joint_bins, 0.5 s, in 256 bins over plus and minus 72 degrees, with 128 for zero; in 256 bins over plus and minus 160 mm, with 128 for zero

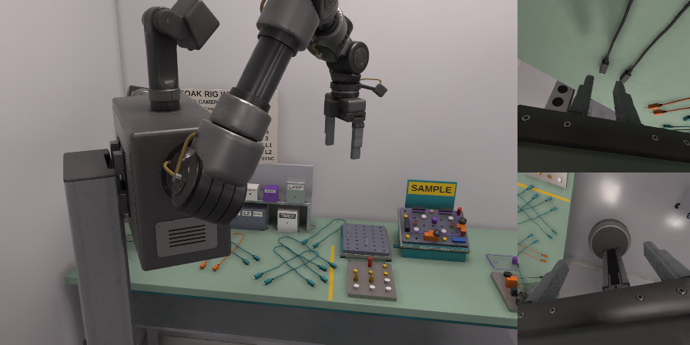R joints 153 -4 -135 101 -28 53 -160, 456 -28 558, 0 0 -100, 0 -100 0, 110. L joints 121 87 136 87 16 29 8, 42 613 79, 3 -41 -91, 100 6 0, 30. Torso joints 923. Base. Camera -119 -993 883, 33 88 -33, 94 -35 0

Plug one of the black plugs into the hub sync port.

129 128 128 127 128 130 127 255 142 138 132 127 103 124 113 59 124 128 128 128
